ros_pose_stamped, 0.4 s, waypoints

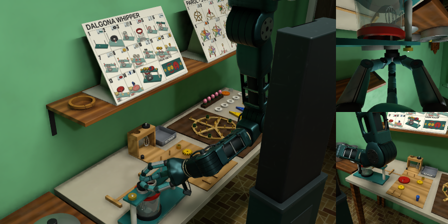R 249 252 965, 64 68 -36, -49 72 49, 3, tips 0 -11 152, 10 6 152, -6 4 150. Base. Camera -525 797 1698, 68 -57 -45, -64 -77 0
pose: {position: {x: 0.2487, y: 0.2522, z: 0.9654}, orientation: {x: -0.109, y: 0.816, z: 0.361, w: 0.438}}
gripper: {position: 0.0034}
thumb: {thumb_x: 0.0000, thumb_y: -0.0109, thumb_z: 0.1518}
index: {index_x: 0.0104, index_y: 0.0060, index_z: 0.1517}
middle: {middle_x: -0.0062, middle_y: 0.0036, middle_z: 0.1498}
base: {forward: 0.0000, left: 0.0000, turn_left: 0.000}

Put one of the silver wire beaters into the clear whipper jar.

pose: {position: {x: 0.2488, y: 0.2521, z: 0.9605}, orientation: {x: -0.109, y: 0.816, z: 0.361, w: 0.438}}
gripper: {position: 0.0000}
thumb: {thumb_x: -0.0010, thumb_y: -0.0069, thumb_z: 0.1501}
index: {index_x: 0.0084, index_y: 0.0010, index_z: 0.1497}
middle: {middle_x: -0.0055, middle_y: 0.0037, middle_z: 0.1495}
